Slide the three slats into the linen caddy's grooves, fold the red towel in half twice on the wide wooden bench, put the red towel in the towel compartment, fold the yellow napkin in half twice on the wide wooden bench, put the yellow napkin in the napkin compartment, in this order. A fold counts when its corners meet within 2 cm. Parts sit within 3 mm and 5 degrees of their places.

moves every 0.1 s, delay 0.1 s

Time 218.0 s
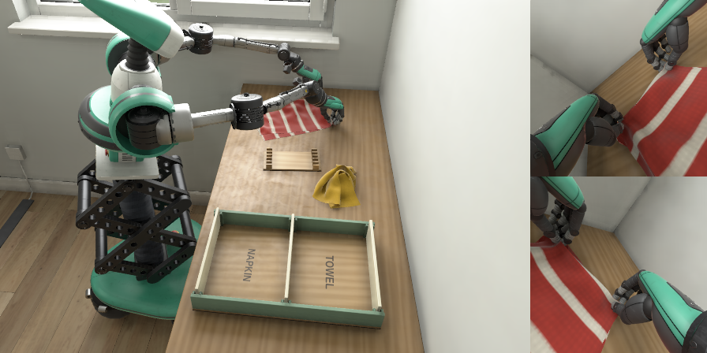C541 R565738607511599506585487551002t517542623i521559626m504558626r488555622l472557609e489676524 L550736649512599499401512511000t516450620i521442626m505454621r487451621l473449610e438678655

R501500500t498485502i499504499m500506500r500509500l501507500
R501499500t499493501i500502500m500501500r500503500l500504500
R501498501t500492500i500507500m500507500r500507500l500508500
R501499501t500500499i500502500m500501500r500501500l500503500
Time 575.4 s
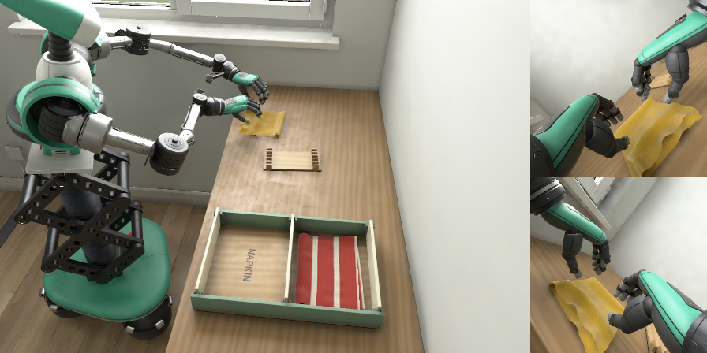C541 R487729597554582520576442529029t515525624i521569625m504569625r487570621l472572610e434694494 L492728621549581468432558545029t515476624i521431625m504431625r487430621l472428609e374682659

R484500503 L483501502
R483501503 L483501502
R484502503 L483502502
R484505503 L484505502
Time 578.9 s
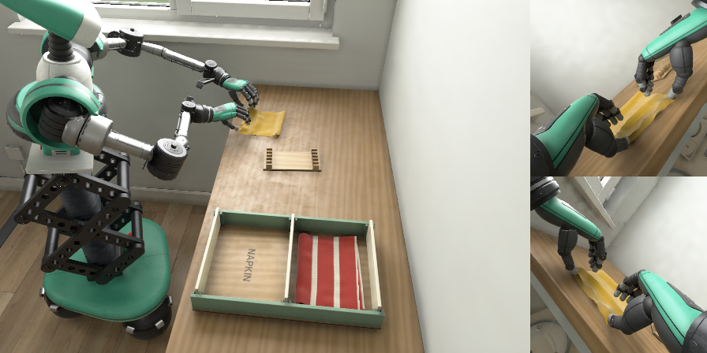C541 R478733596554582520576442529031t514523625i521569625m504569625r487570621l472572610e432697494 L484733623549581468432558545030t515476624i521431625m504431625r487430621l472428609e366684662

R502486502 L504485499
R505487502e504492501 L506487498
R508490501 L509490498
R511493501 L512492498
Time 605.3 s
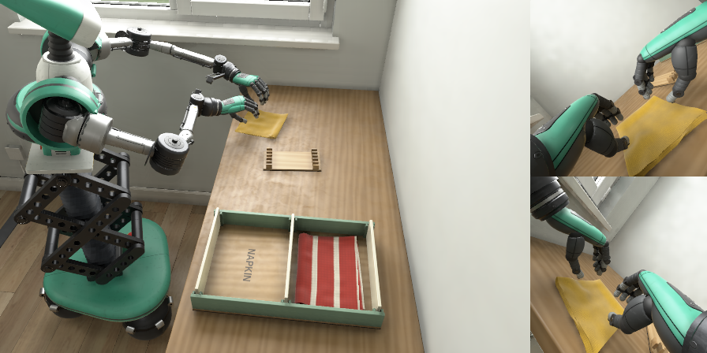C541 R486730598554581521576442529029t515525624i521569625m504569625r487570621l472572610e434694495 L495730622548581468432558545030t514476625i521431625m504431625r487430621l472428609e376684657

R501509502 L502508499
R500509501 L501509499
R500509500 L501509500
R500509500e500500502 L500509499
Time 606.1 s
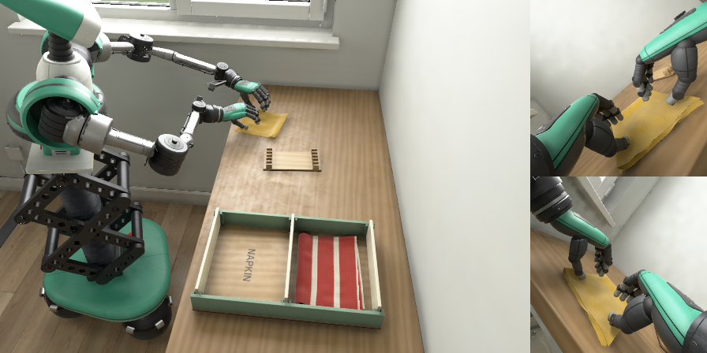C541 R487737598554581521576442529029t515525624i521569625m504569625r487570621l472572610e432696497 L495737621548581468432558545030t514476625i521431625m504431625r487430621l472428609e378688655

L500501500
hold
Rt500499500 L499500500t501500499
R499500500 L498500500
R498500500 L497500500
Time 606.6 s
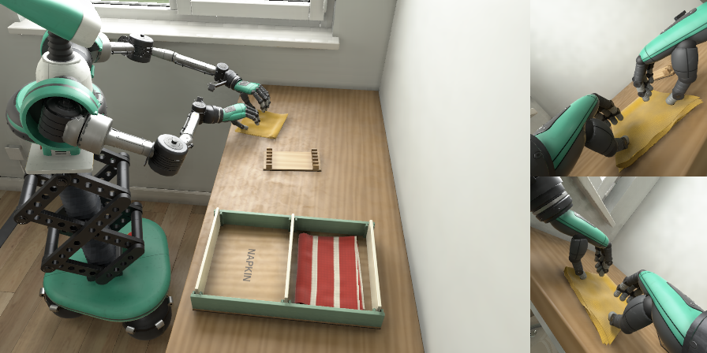C541 R487737598554581521576442529029t515525624i521569625m504569625r487570621l472572610e432697497 L495737621548581468432558545029t515475624i521431625m504431625r487430621l472428609e377688655

R497500499500499500500t501498501 L496499500t500501500
R495500499 L494499500t500501501
R494500499500499500500 L492500500
R494500499t500497500 L492500500
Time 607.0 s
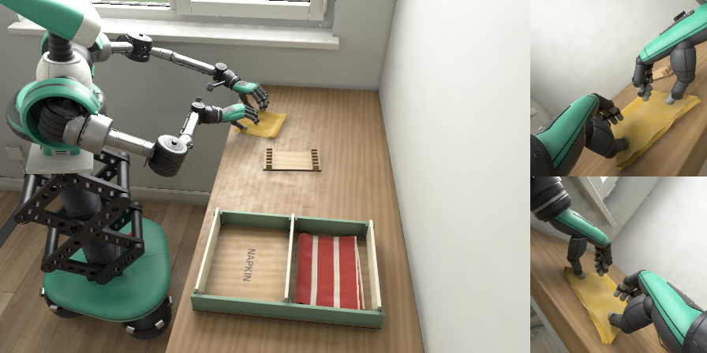C541 R485737598554581521576442530028t515526624i521569625m504569625r487570621l472572610e432697496 L493737621549581468432558545029t515475624i521431625m504431625r487430621l472428609e375688656

R495499499500499500500 L492500500500499500500
R495500500 L492500500
R494500500500499500500t500497500 L492500501
R494500500500498500500t500497501 L492500500
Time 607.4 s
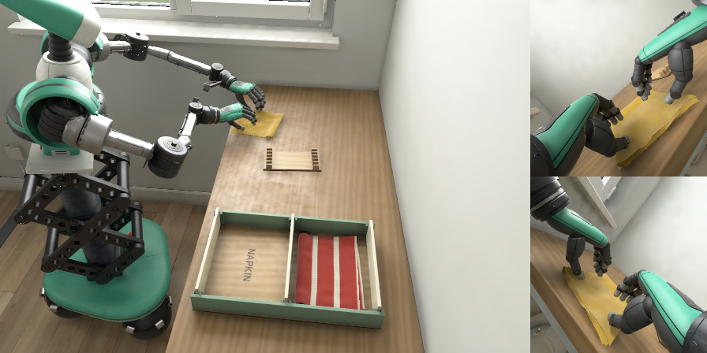C541 R482737598554581522575442530030t515524624i521569625m504569625r487570621l472572610e432697495 L489737622549581468432558544029t515475624i521431625m504431625r487430621l472428609e372688658

R495500499 L492499500
R495500500500499500500 L492499500t500502500
R494500500 L492500500500499500500
R494501499500499500500 L493500501t500501500
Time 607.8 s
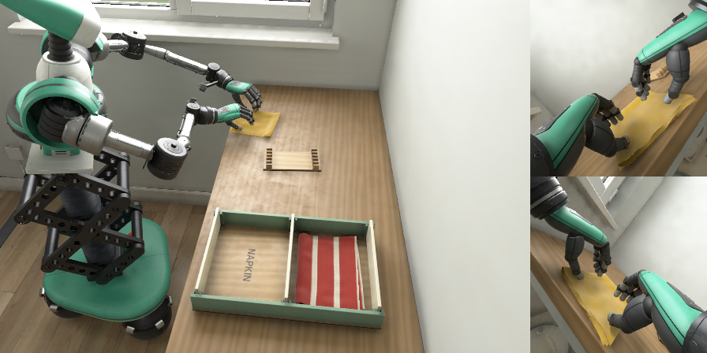C541 R480737598553581523575442532030t515524625i521569625m504569625r487570621l472572610e432698494 L486737622549581469431558543029t515476624i521431625m504431625r487430621l472428609e368687660

R494501499 L492500499
R495500499500499500500 L492500499
R495500500 L492499500
R495500500500499500500 L493499500500499500500
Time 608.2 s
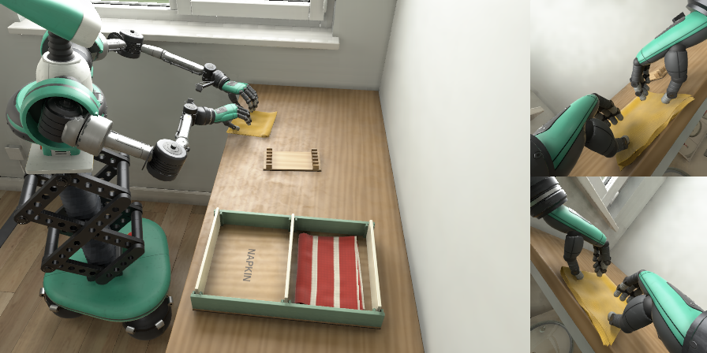C541 R478737597553581524574442533029t515525625i521569625m504569625r487570621l472572610e432698493 L482737621549581469431558543029t515475624i521431625m504431625r487430621l472428609e365687662

R495500499t500497500 L493500501
R495500499500499500500e501497498 L492500500
R495500500500498500500 L492500500
R494500500t499496500 L492499500
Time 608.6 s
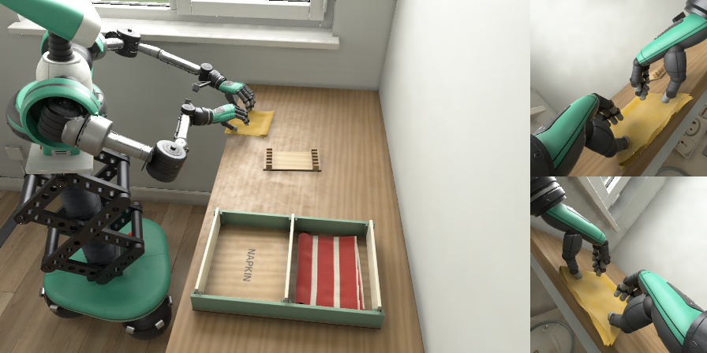C541 R476737597553581525574442534029t515525624i521569625m504569625r487570621l472572610e432697492 L480737622550581470431558543030t515476624i521431625m504431625r487430621l472428609e362686663

R494501500 L492500500
R495500500500499500500 L493500500
R496500500 L495500500500499500500
R498500500 L496500500
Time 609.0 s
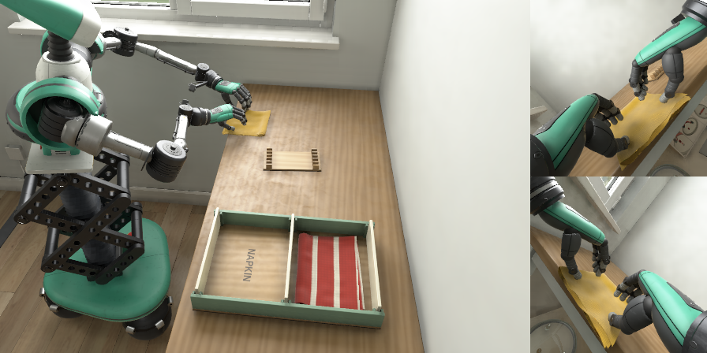C541 R474737597552581525573442535030t514524624i521569625m504569625r487570621l472572610e432698491 L476737622550581470431558542029t515476624i521431625m504431625r487430621l472428609e359686664

R499500500t500497501
R499500500
Rt501497501
R500498500 L499498500
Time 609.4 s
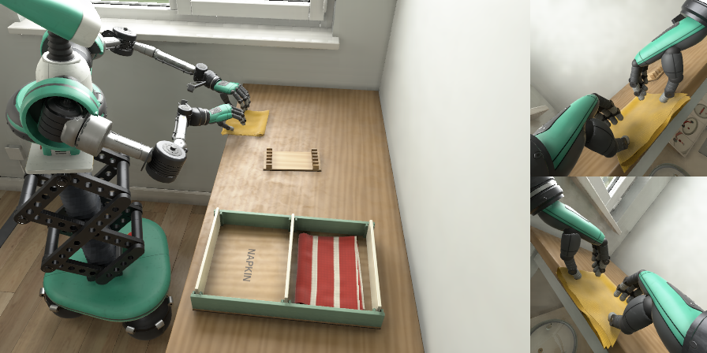C541 R473737597552581525573442535030t514524624i521569625m504569625r487570621l472572610e432698491 L476737622550581470430558542029t515476624i521431625m504431625r487430621l472428609e359686664

R500496500 L499496501
R500493500 L500493501
R500490500t500499500i500501500m500501500r500501500l501501500 L500490500t500501500i500498500m500498500r500499500l500499500
R498487501t500501499 L498488499
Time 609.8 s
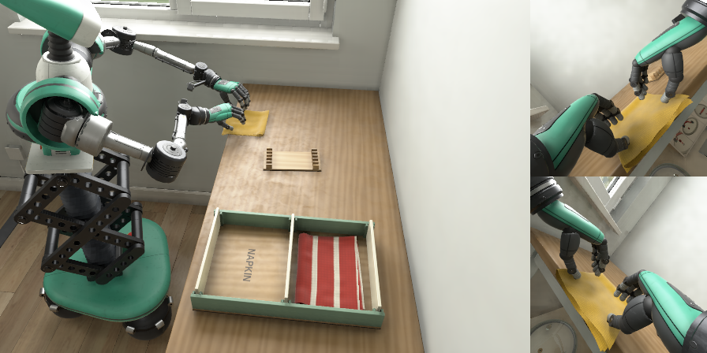C541 R473735597552581525573442535032t515522625i521569625m504569625r487570621l472572610e432697491 L476735622550581470430558542030t515476624i521431625m504431625r487430621l472428609e358684665

R495487501t500500499i500503500m500503500r500503500l500503500 L495487499t500503500i500497500m500497500r500497500l500497500
R491490501500500499500t500498500i500504500m500504501r500504500l500504500 L490490500499500499500t500504500i500497500m500496500r500496500l500496500
R487493502501500498500t500498500i500503500m500503500r500503500l500503500e501499502 L486494500t500503500m500497500r500497500l500497500
R484496503t500495500i500505500m500505500r500505500l500505500 L484497500499500498500t500505500i500495500m500495500r500495500l500495500
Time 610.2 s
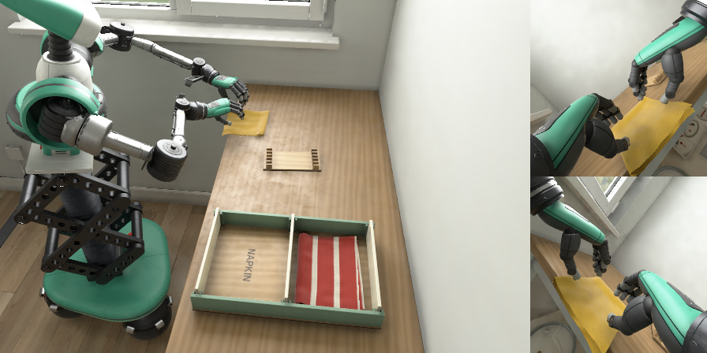C541 R469730598553580526572441535037t515521624i521573626m504573626r487574621l473576610e433697491 L472730622551581470431559542038t515480624i521427625m504427625r487426622l472424609e354681667

R484496504501500499500t500498500i500502500m500502500r500502500l500502500 L485497500t500502500i500498500m500498500r500498500l500498500
R484497503501500498500t500493500i500506500m500507500r500506500l500506499 L485498500499501499500t500506500i500494500m500494500r500494500l500494500
R484497503t500498500i500502500m500502500r500502500l500501499 L485497499499501499500t500502500i500498500m500498500r500498500l500499500
R485498503500500498500t500493500i500507500m500507500r500507500l500506500 L484497499499500498500t500507500i500493500m500493500r500493500l500494500
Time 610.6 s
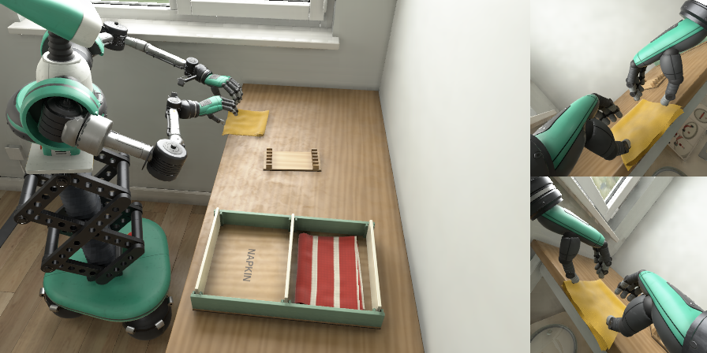C541 R463729599555579527571439534048t515515624i521578626m504579625r487579621l472581609e432698493 L465729621552579468432561541047t515484624i521422625m504422625r487421622l472419610e347681668

R487498503500500498500t500498500i500502500m500501500r500501500l500501500 L485498499499500498500t500502500i500498500m500499500r500498500l500499500
R489502503501500498500t500493500i500506500m500506500r500506500l500507500 L489503498498500498500t500507500i500493500m500494500r500493500l500493500
R493506502502500497500t500498500i500501500m500501500r500501500l500502500e498503503 L493507498498500497500t500502500i500499500m500499500r500499500l500499500
R497507501501500497500t500493500i500507500m500507500r500507500l500507499 L497507498498500498500t500507500i500493500m500493500r500493500l500494499
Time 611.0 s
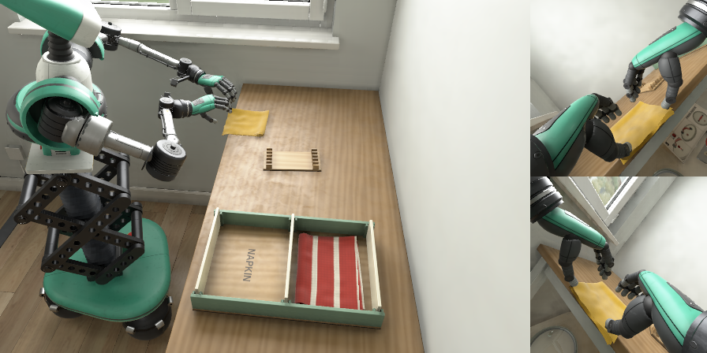C541 R458729600558576528569436533057t515510624i521583626m504583625r487584622l472587609e431700494 L460730621555576467435565540058t515490625i521417625m504417625r487416622l472413610e342684667

R499505500501500498500t500494500i500506500m500506500r500506500 L499504499499500498500t500506500i500494500m500494500r500494500
Rm500506500 Ll501497499
Ll500498500
R500500500
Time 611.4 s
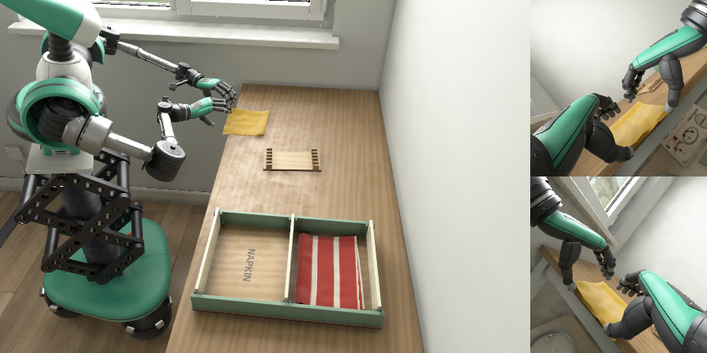C541 R458731600559575529568434533069t515505624i521589626m504589625r487589622l472590608e430700495 L460731621557575466436566539069t514495625i521411625m504411625r487410622l473410609e341686667

Ll500499500
Ri500501500r500501500l500501500 Lm500499500l500499500
R500501500 L500501500
R501502500t500498500i500502500m500501500r500502500l500502500 L501502500t501501500i500499500m500498500r500499500l500499499
R502505500i500501500 L502506500
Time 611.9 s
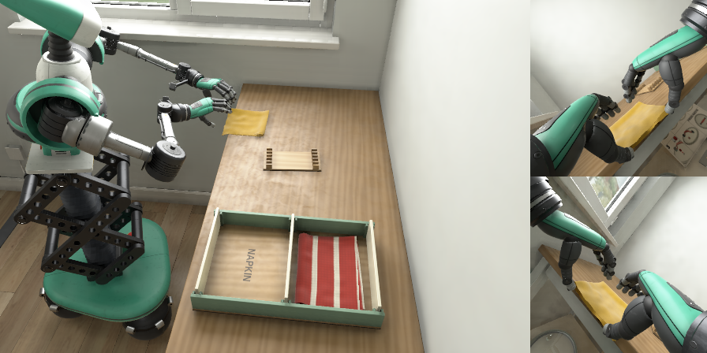C541 R458731600559575529568434533070t515504624i521590626m504589625r487590622l472592608e430701495 L460732621557575466436566539070t515496625i521411625m504410625r487410622l472408608e341686667

R503508500t500498500i500502500m500502500l500501499 L503508500t500502500i500498500r500498500l500498499
R503510501i500501500r500501500 L504510501t500502500
R503509501t500498500i500502500m500502500r500502500l500503499 L503510501t500502500i500498500m500498500r500498500l499495498
R503509501 L503510500t500502500
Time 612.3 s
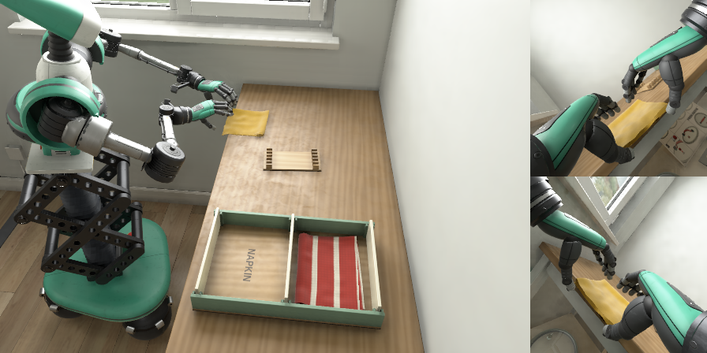C541 R460735601559575529568434533074t515502624i521591626m504591625r487592622l473590609e429702495 L462736621557575466436566539074t515498625i521409625m504409625r487408622l473410609e343689666

R503509500t500498500i500502500m500502500r500502500 L503509500t500502500i500498500m500498500r500498500l499495498
R503510500l500502499 L504509500
R504509500t500499500m500502500r500501500l500502499e500500502 L504509500t500502500i500498500m500498500r500498500
R505508500t500499500 L505509500
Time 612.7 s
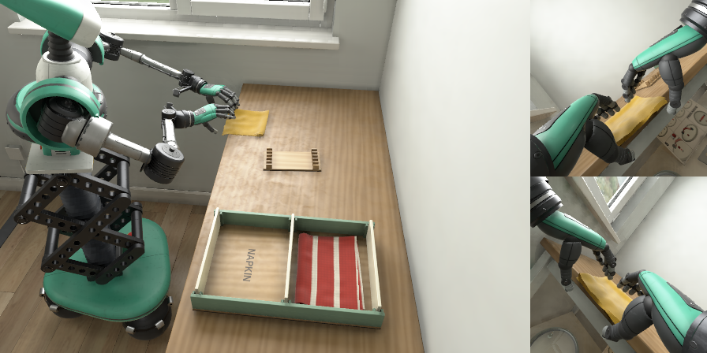C541 R461740601559575529568434533078t515500624i521593626m504593625r487594622l473593608e429703495 L463740621557575466436566539078t515500625i521407625m503407625r487406622l473408608e345692664

R507507500i500501500r500501500 L506508500
R508506499 L508506500
R509504499 L509504499
R510502499 L509502499
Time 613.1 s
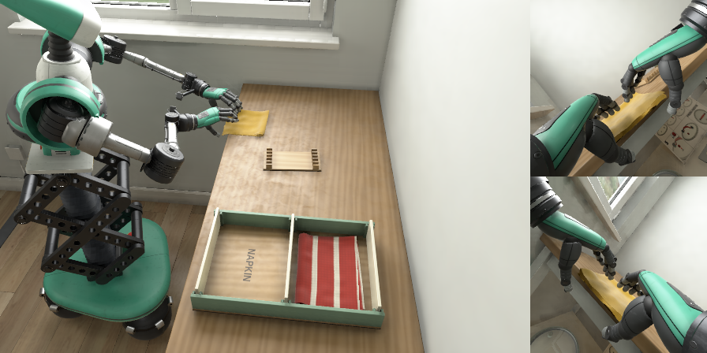C541 R464742601559575529568434533079t515500624i521594626m504594625r487594622l473593608e429703495 L466743621557575466436566539080t515501625i521406625m503406625r487405622l473408608e348695663

R510501499 L509501499
R510501498 L510500499
R510501498t500502500i500499500m500498500r500498500l499500500 L510499499t500498500i500502500m501503500r500502500l500499500
R509499498500500501500t500504500m500499500 L508498499500500501500t500497500i500503500m501501500
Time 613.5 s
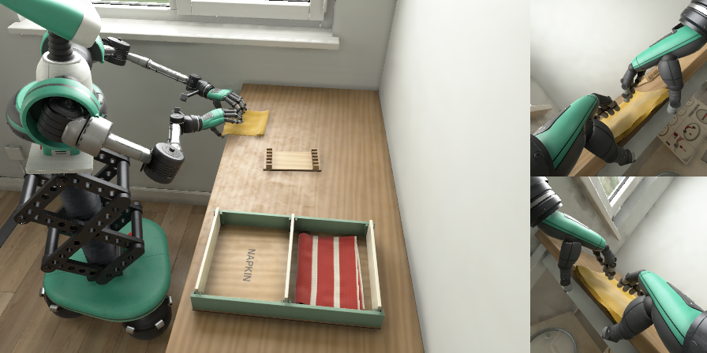C541 R468743600559575529568434533079t515500624i521594626m504594625r487595622l473593608e429703495 L471743620557575466436566539080t515501625i521406625m503406625r487405622l473408608e352696662

R506495498499500501500t501512501i499495501m500497500r500495500l500498501 L506495500501500502500t500488501i500507501m500503500r500506500l500502501
R503491498499500502500t500504500i500497500m500496500l500497501e505492497 L504491500502500502500t500497500i500505500m500504500r500504500l500504501
R500490498498500503500t500506500i500494500m500493500r500493500l500495501 L501489501502500503500t500495500i500507500m500508500r500507500l500506501
R500489498498500504500t500501499i500492499m500489500 L500489501502500504500t500493499i500504500m500511500l500506501
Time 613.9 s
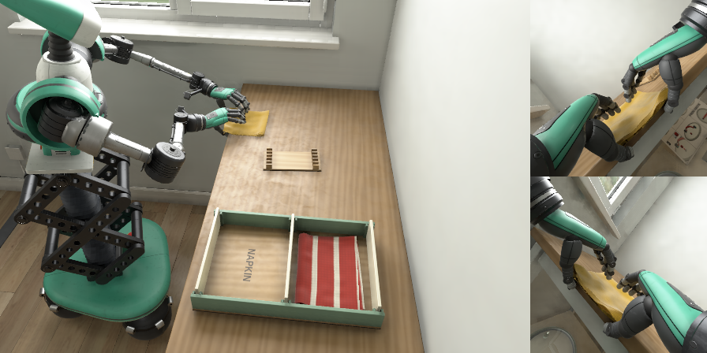C541 R471741600557577528569436533068t515507625i521590626m504590625r487590622l473590609e431700494 L473741620554577467434564540067t515494625i521413626m504410625r487411622l473411609e355691663

R500490499498500505500t500505500i500491500m500489500r500495500l500496500 L500490501503500504500i500503500m500502500r500505500l500503500
R501492499498500504500t500503500i500492500m500495500r500495500l500496500 L500493502502500503500t500501500i500502500m500501500r500502500l500502500
R500494499t500504500m500497500r500495500l500496500 L500495502501500502500t500499500i500504500m500505500r500505500l500504500
R500497500500500501500t500503500r500495500l500497500 Lt500501500i500505500m500505500r500505500
